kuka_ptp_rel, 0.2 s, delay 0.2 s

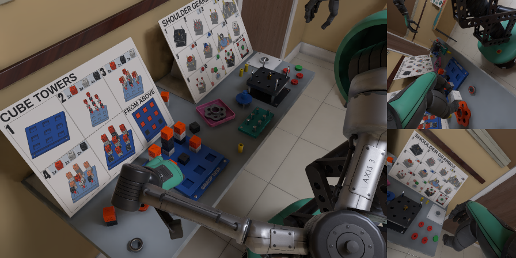R joints 92 74 -89 137 -126 65 -121, 431 -172 1034, 9 2 -100, 97 22 10, 40, tips 15 19 124, 21 74 125, 4 74 125, -12 75 122, -27 77 109. L joints -43 46 57 93 103 -89 -118, 240 557 893, 34 8 -94, -20 98 1, 10, tips 15 -29 124, 16 -64 125, 6 -44 68, -10 -40 60, -21 -40 55. Torso joints 301. Camera -134 738 1519, 57 -41 -71, -58 -82 1

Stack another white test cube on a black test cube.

R: GRIP(40.3)
L: PTP_REL {A1 2.07, A2 0.43, A3 -5.41, A4 5.20, A5 -3.16, A6 5.91, A7 7.57}
L: GRIP(0.0)
L: SET_middle({middle_x 0.0, middle_y 0.0, middle_z -1.6})
L: SET_little({little_x -0.3, little_y -1.0, little_z -1.4})
